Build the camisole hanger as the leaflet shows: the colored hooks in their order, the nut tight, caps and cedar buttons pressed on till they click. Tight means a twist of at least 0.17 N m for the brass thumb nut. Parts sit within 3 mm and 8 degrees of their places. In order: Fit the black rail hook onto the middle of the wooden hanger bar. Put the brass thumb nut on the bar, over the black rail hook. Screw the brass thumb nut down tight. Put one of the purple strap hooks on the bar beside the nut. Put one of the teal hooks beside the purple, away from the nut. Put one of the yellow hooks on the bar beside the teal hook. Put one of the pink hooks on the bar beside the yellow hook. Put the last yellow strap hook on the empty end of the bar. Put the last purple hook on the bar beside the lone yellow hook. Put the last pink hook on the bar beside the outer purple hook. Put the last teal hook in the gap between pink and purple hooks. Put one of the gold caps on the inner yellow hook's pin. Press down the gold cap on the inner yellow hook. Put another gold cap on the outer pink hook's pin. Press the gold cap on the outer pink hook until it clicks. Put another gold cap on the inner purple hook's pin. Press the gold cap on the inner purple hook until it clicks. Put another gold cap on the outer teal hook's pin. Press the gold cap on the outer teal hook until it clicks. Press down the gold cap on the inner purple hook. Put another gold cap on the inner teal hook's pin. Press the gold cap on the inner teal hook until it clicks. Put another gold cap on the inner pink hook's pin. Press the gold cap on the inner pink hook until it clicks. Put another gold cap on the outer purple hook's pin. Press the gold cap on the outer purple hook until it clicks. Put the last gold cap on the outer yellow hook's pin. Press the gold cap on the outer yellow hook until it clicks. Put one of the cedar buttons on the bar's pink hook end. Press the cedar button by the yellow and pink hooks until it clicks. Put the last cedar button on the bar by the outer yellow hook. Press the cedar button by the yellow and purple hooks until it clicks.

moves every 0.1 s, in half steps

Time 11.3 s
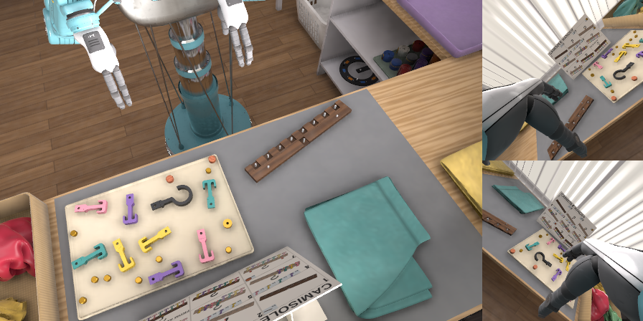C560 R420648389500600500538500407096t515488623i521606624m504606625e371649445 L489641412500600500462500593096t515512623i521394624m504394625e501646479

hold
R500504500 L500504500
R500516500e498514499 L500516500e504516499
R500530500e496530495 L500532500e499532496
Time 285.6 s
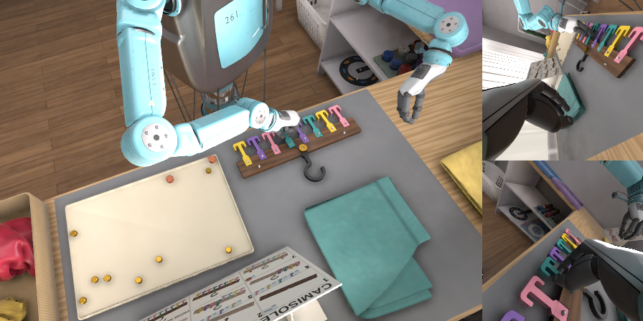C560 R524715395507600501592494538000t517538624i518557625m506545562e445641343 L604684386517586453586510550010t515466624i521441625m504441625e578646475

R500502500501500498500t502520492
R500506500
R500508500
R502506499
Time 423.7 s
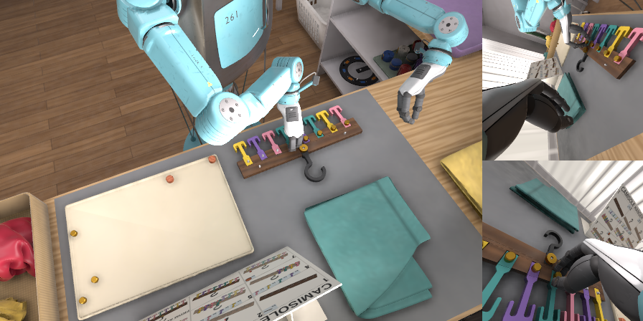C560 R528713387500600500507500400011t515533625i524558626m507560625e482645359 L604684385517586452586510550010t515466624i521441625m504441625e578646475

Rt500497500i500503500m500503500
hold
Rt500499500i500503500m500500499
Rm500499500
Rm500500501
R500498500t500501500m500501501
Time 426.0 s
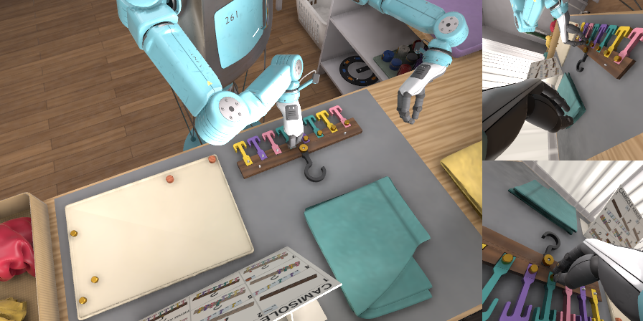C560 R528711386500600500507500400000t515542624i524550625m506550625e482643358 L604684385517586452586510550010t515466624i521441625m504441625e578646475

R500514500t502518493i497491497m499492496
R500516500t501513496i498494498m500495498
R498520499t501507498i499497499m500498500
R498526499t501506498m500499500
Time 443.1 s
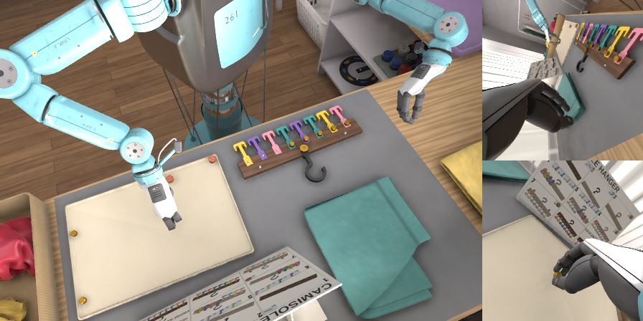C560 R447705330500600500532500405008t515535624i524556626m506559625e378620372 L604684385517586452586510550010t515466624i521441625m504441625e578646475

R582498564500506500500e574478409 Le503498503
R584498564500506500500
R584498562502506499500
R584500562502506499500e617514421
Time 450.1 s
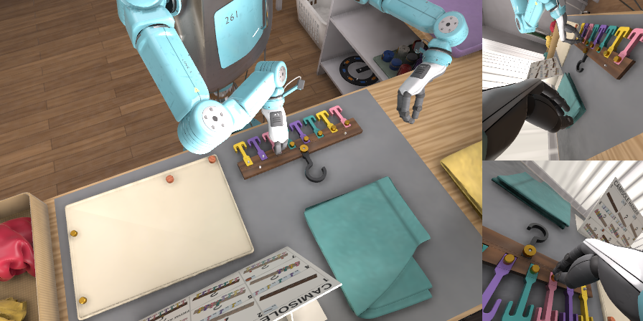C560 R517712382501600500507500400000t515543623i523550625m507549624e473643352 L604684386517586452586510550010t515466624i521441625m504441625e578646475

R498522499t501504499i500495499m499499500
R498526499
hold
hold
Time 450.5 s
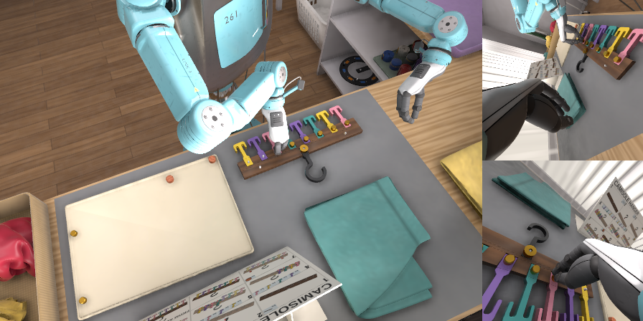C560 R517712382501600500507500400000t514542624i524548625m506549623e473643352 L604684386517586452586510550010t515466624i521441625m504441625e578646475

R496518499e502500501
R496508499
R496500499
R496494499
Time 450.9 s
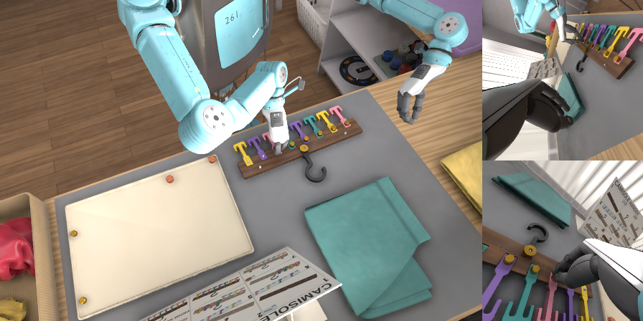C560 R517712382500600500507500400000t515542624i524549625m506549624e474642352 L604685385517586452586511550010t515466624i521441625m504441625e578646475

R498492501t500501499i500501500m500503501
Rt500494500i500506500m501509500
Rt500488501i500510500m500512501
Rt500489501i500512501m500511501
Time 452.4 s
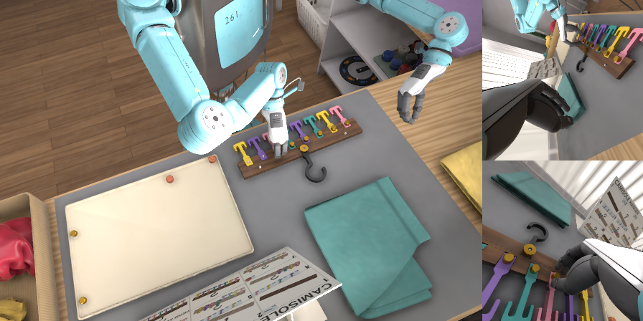C560 R517712381500600500507500400018t515530625i524564625m506563626e473643352 L604684385517586452586510550010t515466624i521441625m504441625e578645475

hold
R500504500
hold
Rt500507500i500495500m500494500
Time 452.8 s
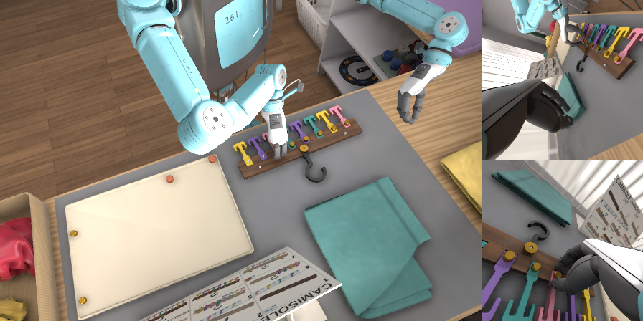C560 R517714382500600500507500400018t515530625i524563625m506563626e473643353 L604684385517586452586510550010t515466624i521441625m504441625e578645475

hold
Ri500495500m500494500
Rt500501500i500495500m500494500
Rt500505498i500498499m500498499
Rt501512496i499496498m500496497
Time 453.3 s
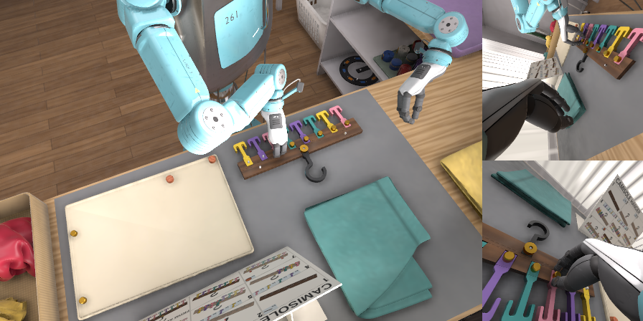C560 R517714382500600500507500400010t515533625i524558626m506557626e473643352 L604684385517586452586510550010t515466624i521441625m504441625e578645475

Rt502519493i499495497m500495496
Rt502519494i499493498m500493497
Rt502517494
R500498500
Ri498492497
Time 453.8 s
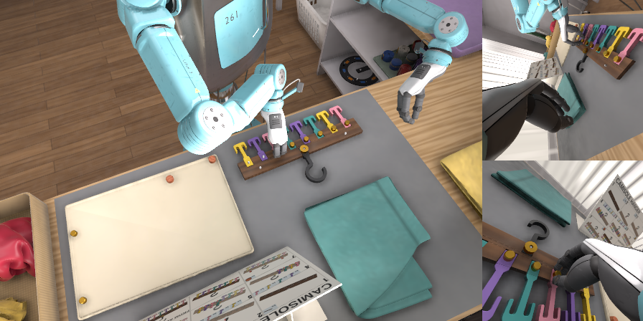C560 R517714382500600500507500400007t515536624i525559626m507557626e473643352 L604684385517586452586510550010t515466624i521441625m504441625e578645475

R502496499t502516495m499493496
Rt501511497i498494498m499495497
Rt502512496
R500498500t502514495i498493497m500494497
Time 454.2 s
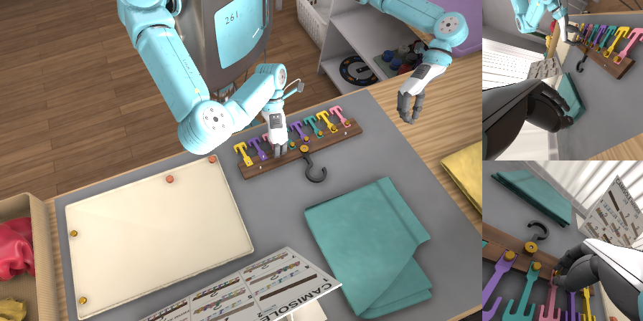C560 R517713382500600500507500400007t515536624i524559626m506557625e473643352 L604684385517586452586510550010t515466624i521441625m504441625e578645475

Rt502516495i498492497
Ri498491497m500493497
R500500500
R500502500
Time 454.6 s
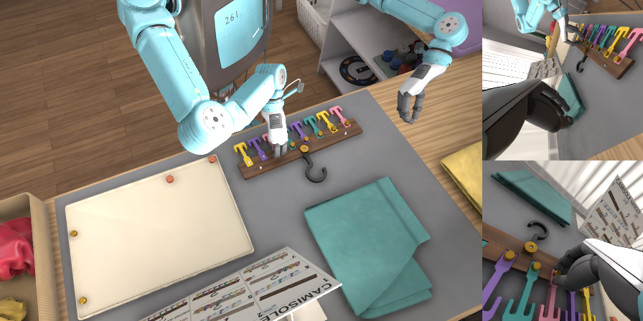C560 R517714382500600500507500400007t515536625i524560626m506557625e473643352 L604684385517586452586510550010t515466624i521441625m504441625e578645475

R500504500t502512496i499492498m500495498
R500502500t502511497i499493498
Rt501507498i499496499m500497499
Rt500501500i499499500m500499500
Rt500499500i500501500m500501500
Rt500499500i500502500m500501500
Rt500498499i500502499m500502499
Rt500498500i500503500m500503500
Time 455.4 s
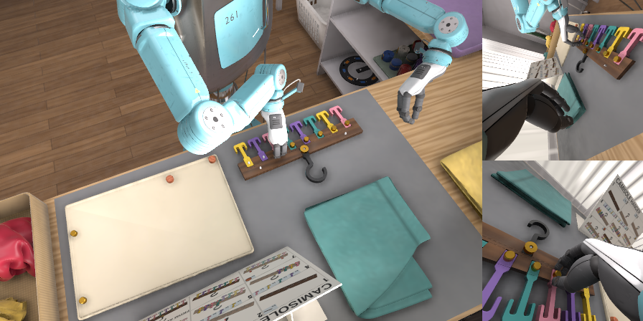C560 R517714381500600500507500400011t515534625i524561626m506559625e473643352 L604684385517586452586510550010t515466624i521441625m504441625e578645475

Rt500494500i500505500m500505500
Rt500494500
Rt500494500
Ri500502500
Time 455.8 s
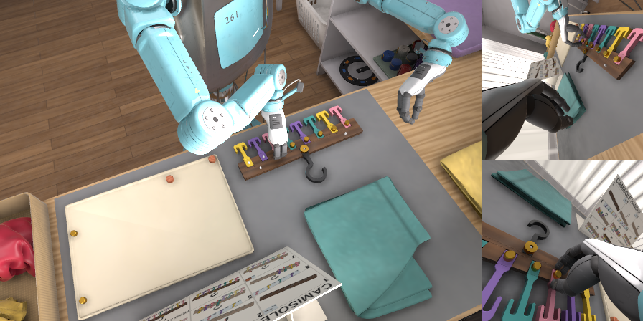C560 R517714382500600500507500400022t515528625i524565626m506564625e473643352 L604684385517586452586510550010t515466624i521441625m504441625e578645475

Rt501500500
Rt500502500
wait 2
R500498500
R499494498i499501500
R499490498i500499500
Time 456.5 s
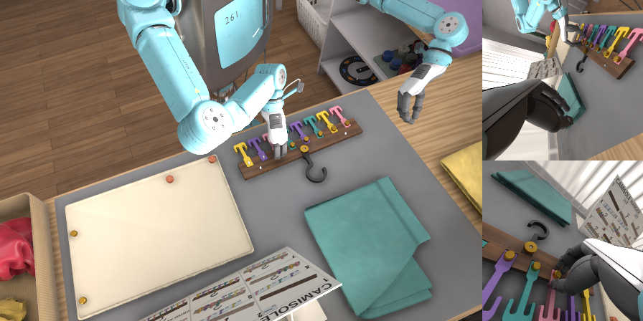C560 R517713381500600500507500400021t515529625i524567626m506564625e473643352 L604684385517586452586510550010t515466624i521441625m504441625e578645475

R498490499i500497500
R495490497
R492488494
R492488492
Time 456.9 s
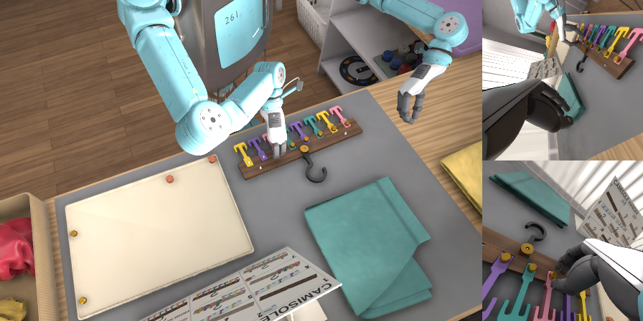C560 R516711381500600500507500400020t515529625i524564626m506564625e472642351 L604684385517586452586510550010t515466624i521441625m504441625e578645475

R489488491
R486488487500498500500
R484486486e486482485
R479488483500498500500
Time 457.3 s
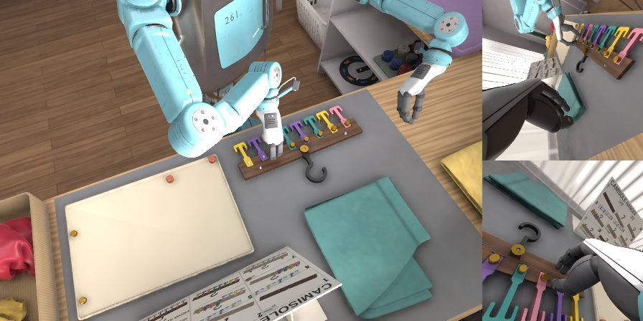C560 R513708378500600500508500400020t515529625i524564626m506564625e469640348 L604684385517586452586510550010t515466624i521441625m504441625e578645475

R476488480500496500500
R470488475500496500500
R467488472500494500500
R462490469501494502500
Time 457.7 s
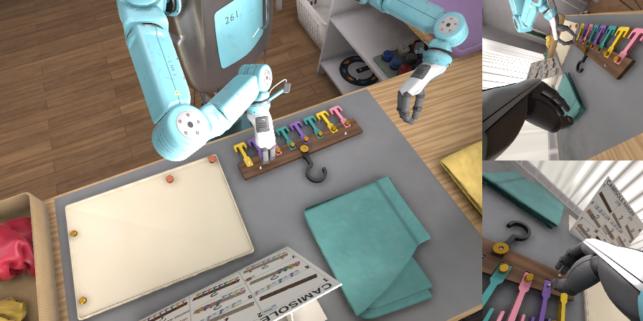C560 R507706373501600500511500401020t515529625i524564626m506564625e461636344 L604684385517586452586511550010t515466624i521441625m504441625e578645475

R459488466500494500500e448472477
R456488462500494500500
R451490458500494500500
R444490455500494500500
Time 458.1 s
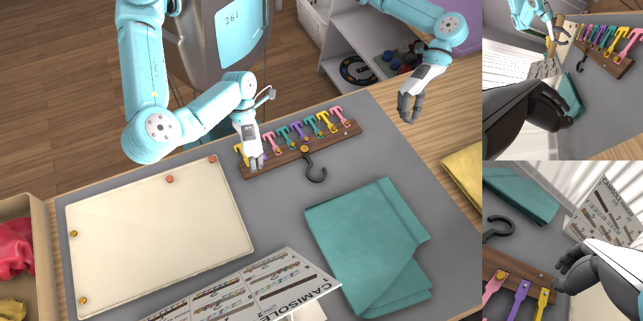C560 R497703365500600500515500401020t515529625i524564626m506564625e447630340 L604684385517586452586510550010t515466624i521441625m504441625e578646475

R441490452500492500500
R438492449498492501500e399462497
R435494446498494501500
R432494444500494500500
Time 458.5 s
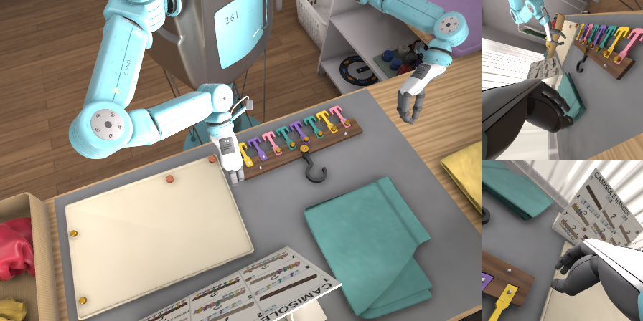C560 R484701355500600500521499402020t515529625i524564626m506564625e426623339 L604684385517586452586511550010t515466624i521441625m504441625e578646475

R429496441500494500500
R427494439500494500500
R426494438500494500500
R424496436500494500500
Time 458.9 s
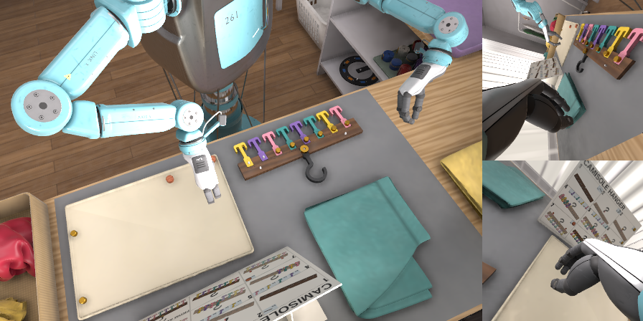C560 R468700342500600500525500403020t515529625i524564626m506564625e399617349 L604684385517586452586511550010t515466624i521441625m504441625e578646475

R421498435500494500500
R420498435500494500500
R420500435500494500500
R421500433500494500500
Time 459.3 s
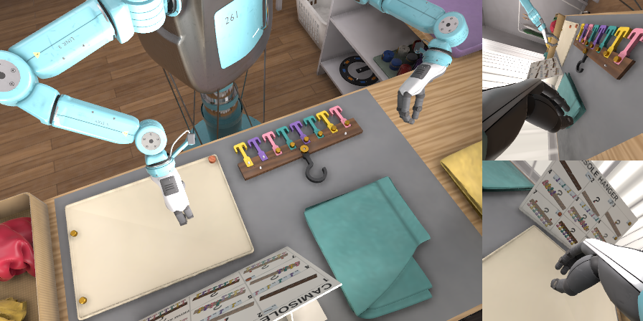C560 R451700328500600500530500405020t515529625i524564626m506564625e383612364 L604684385517586452586511550010t515466624i521441625m504441625e578646475

R421502433498492501500
R421504435498492501500
R424504436500494500500
R426504438500494500500
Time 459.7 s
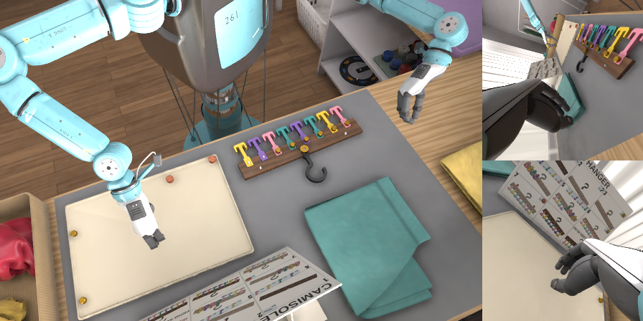C560 R436701316500600500535500406020t515529625i524564626m506564625e378608370 L604684385517586452586510550010t515466624i521441625m504441625e578646475

R429506441500494500500
R432506442500494500500
R435506446500494500500
R446506455500494500500
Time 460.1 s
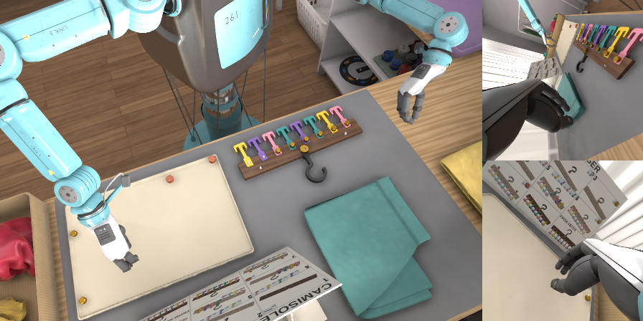C560 R419702302500600501540501408020t515529625i524564626m506564625e381603366 L604684385517586452586510550010t515466624i521441625m504441625e578646475

R457504464498496501500
R462504469498496501500
R459504466500496500500
R456508462500496500500
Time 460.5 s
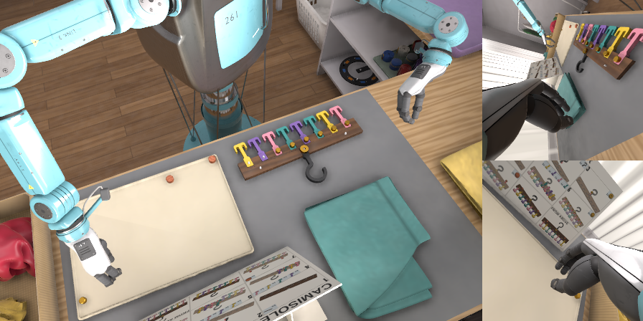C560 R410703295500600500543500410020t515529625i524564626m506564625e389599359 L604684386517586452586510550010t515466624i521441625m504441625e578646475

R454512461500494500500
R454510463500494500500
R458510468500494500500
R463510471500494500500
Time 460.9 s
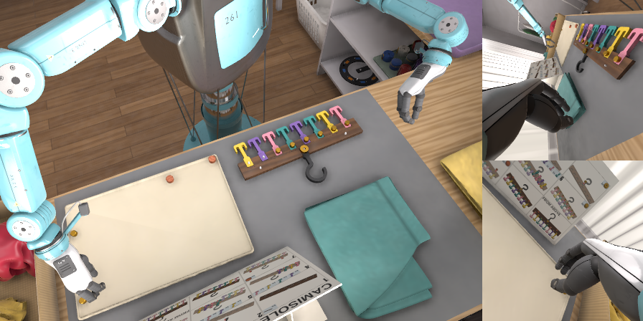C560 R401705287501600500547500412020t515529625i524564626m506564625e394604354 L604684385517586452586510550010t515466624i521441625m504441625e578646475

R468510474501494502500i500501500m500501500
R470510475499494502500
R475510478498494501500
R479510483500496500500
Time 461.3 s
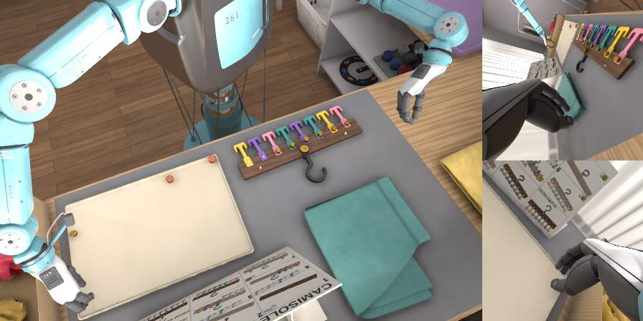C560 R395707282500600500551500414021t515529625i524565626m506565625e394613353 L604684385517586452586510550010t515466624i521441625m504441625e578646475

R482510486500496500500
R487508489
R489508491
R492508492
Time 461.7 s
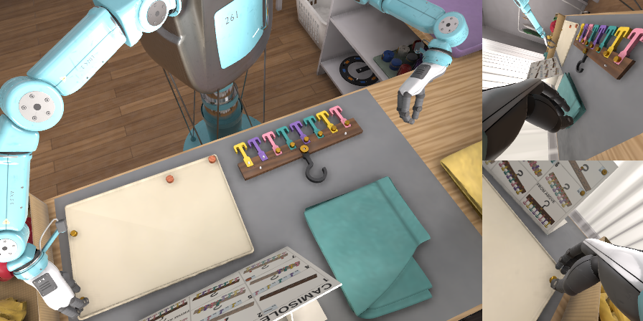C560 R391709280500600500553500415021t515529625i524565626m506565625e395620353 L604684385517586452586510550010t515466624i521441625m504441625e578646475

R494508493
R497508497
R498506499
R499506498
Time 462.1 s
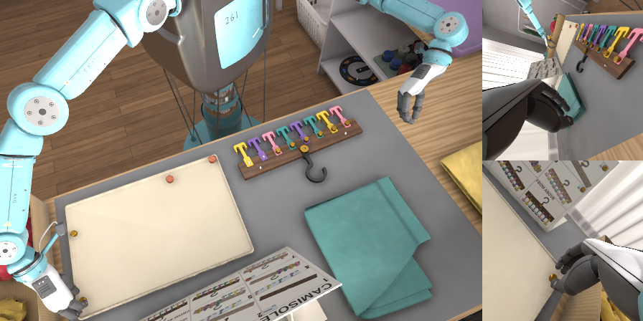C560 R390710279500600500553500415021t515529625i524565626m506565625e395624353 L604684385517586452586510550010t515466624i521441625m504441625e578646475

hold
R500502500
hold
hold
hold
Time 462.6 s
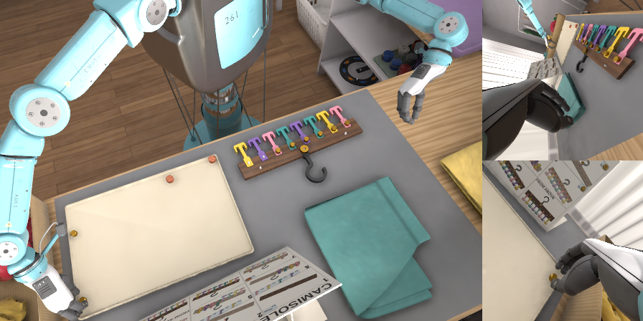C560 R390711279500600500553500415021t515529625i524565626m506565625e395625353 L604684385517586452586510550010t515466624i521441625m504441625e578646475

R500504500
R500510500
R500514500
R500514500
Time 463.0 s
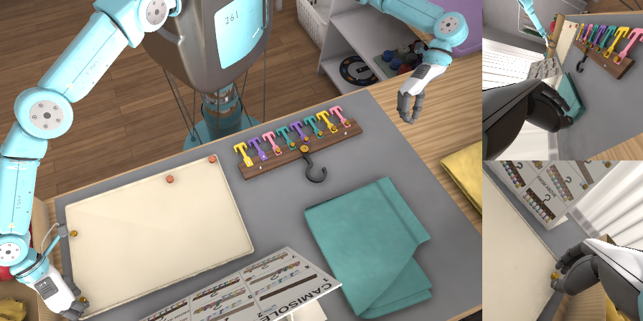C560 R390713279500600500553500415021t515529625i524565626m506565625e396627354 L604684385517586452586510550010t515466624i521441625m504441625e578646475

R500516500
R500514500
hold
R500502500
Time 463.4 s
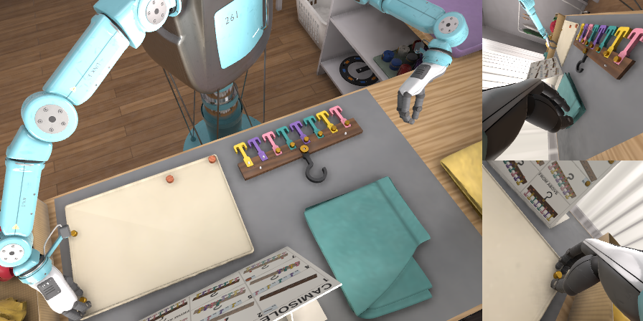C560 R390715279500600500553500415021t515529625i524565626m506565625e397630354 L604684385517586452586510550010t515466624i521441625m504441625e578646475

hold
Rt500506500i500494500m500495500
hold
Rt500506500i500494500m500495500
Rt500506500i500494500m500494500
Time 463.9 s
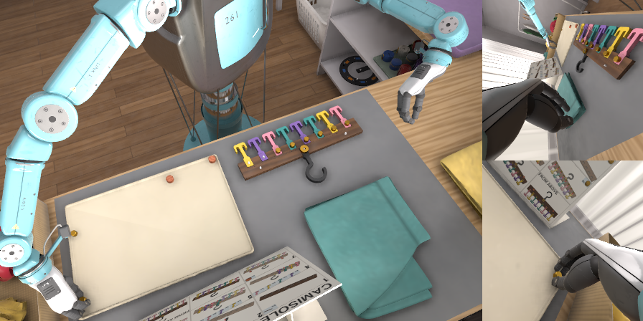C560 R390715279500600500553500415011t515534625i524559626m506560626e397630354 L604684385517586452586510550010t515466624i521441625m504441625e578646475

Rt500501500i500499500m500497500
Rt501508497i499496498m500497498
Rt501515494i498494497m500495496
Rt502520492i498491496m499492495
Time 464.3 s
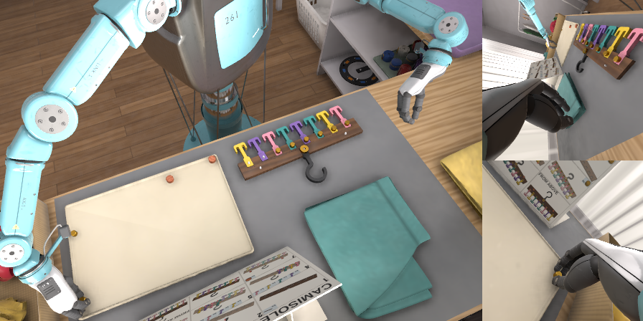C560 R390715279500600500553500415008t515536624i524558625m507559625e397630354 L604684385517586452586510550010t515466624i521441625m504441625e578646475

Rt502518493
Rt502517494
hold
hold
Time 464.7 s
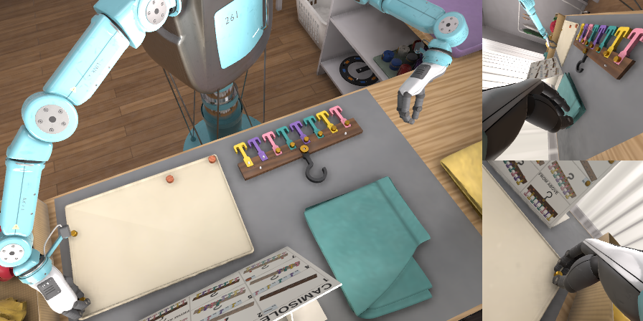C560 R390715279500600500553500415007t515537624i524558625m506559625e397630354 L604684385517586452586510550010t515466624i521441625m504441625e578646475

Rt501513496i499493498m500493498
Rt501511496i499494498m500494498
Rt501510497m500495498e509498493
Rt501509497i498495498
